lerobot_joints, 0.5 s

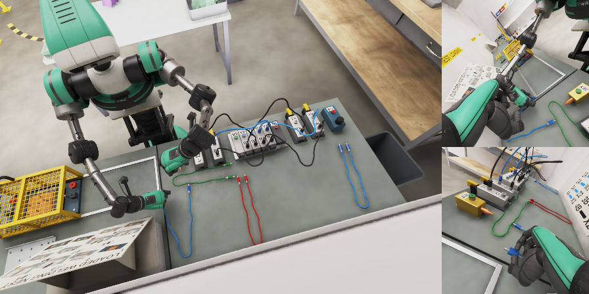R joints 73 2 -47 42 80 -85 -52, 567 40 43, -26 2 -97, 8 100 0, 2, tips 18 34 106, 18 58 108, 7 44 63, -10 43 56, -22 41 51. L joints 88 31 -39 61 101 -107 -62, 565 180 286, 2 -12 -99, 13 98 -11, 11, tips 17 -28 106, 17 -66 108, 6 -43 74, -10 -40 65, -21 -40 59. Torso joints 230. Base. Camera 911 311 992, -46 6 -89, 31 95 -9
{"right_j1.pos": 72.8, "right_j2.pos": 1.5, "right_j3.pos": -47.1, "right_j4.pos": 42.1, "right_j5.pos": 80.5, "right_j6.pos": -85.2, "right_j7.pos": -52.0, "right_grip.pos": 2, "right_thumb_x.pos": 18.0, "right_thumb_y.pos": 34.5, "right_thumb_z.pos": 105.9, "right_index_x.pos": 18.3, "right_index_y.pos": 58.1, "right_index_z.pos": 107.8, "right_middle_x.pos": 6.7, "right_middle_y.pos": 44.5, "right_middle_z.pos": 63.0, "right_ring_x.pos": -9.9, "right_ring_y.pos": 43.0, "right_ring_z.pos": 55.8, "right_little_x.pos": -21.6, "right_little_y.pos": 41.5, "right_little_z.pos": 51.1, "left_j1.pos": 88.0, "left_j2.pos": 31.2, "left_j3.pos": -39.3, "left_j4.pos": 61.4, "left_j5.pos": 101.1, "left_j6.pos": -107.1, "left_j7.pos": -62.4, "left_grip.pos": 12, "left_thumb_x.pos": 17.1, "left_thumb_y.pos": -28.2, "left_thumb_z.pos": 106.3, "left_index_x.pos": 17.4, "left_index_y.pos": -65.9, "left_index_z.pos": 107.6, "left_middle_x.pos": 6.4, "left_middle_y.pos": -43.1, "left_middle_z.pos": 74.4, "left_ring_x.pos": -9.6, "left_ring_y.pos": -40.2, "left_ring_z.pos": 65.5, "left_little_x.pos": -21.3, "left_little_y.pos": -39.6, "left_little_z.pos": 58.9, "t1.pos": 229.7, "forward.pos": 0.0, "left.pos": 0.0, "turn_left.pos": 0.0}

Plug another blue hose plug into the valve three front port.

{"right_j1.pos": 72.0, "right_j2.pos": 3.4, "right_j3.pos": -46.6, "right_j4.pos": 44.9, "right_j5.pos": 80.6, "right_j6.pos": -86.2, "right_j7.pos": -51.3, "right_grip.pos": 0, "right_thumb_x.pos": 18.2, "right_thumb_y.pos": 48.5, "right_thumb_z.pos": 98.8, "right_index_x.pos": 22.3, "right_index_y.pos": 42.2, "right_index_z.pos": 96.8, "right_middle_x.pos": 6.7, "right_middle_y.pos": 44.6, "right_middle_z.pos": 63.0, "right_ring_x.pos": -10.0, "right_ring_y.pos": 43.2, "right_ring_z.pos": 55.4, "right_little_x.pos": -21.0, "right_little_y.pos": 40.6, "right_little_z.pos": 51.8, "left_j1.pos": 84.5, "left_j2.pos": 23.5, "left_j3.pos": -46.0, "left_j4.pos": 47.7, "left_j5.pos": 96.2, "left_j6.pos": -109.9, "left_j7.pos": -62.3, "left_grip.pos": 12, "left_thumb_x.pos": 17.0, "left_thumb_y.pos": -28.1, "left_thumb_z.pos": 106.3, "left_index_x.pos": 17.7, "left_index_y.pos": -66.6, "left_index_z.pos": 107.6, "left_middle_x.pos": 6.4, "left_middle_y.pos": -43.2, "left_middle_z.pos": 74.6, "left_ring_x.pos": -9.6, "left_ring_y.pos": -40.7, "left_ring_z.pos": 65.2, "left_little_x.pos": -21.2, "left_little_y.pos": -39.5, "left_little_z.pos": 59.0, "t1.pos": 229.7, "forward.pos": 0.0, "left.pos": -0.2, "turn_left.pos": 0.0}
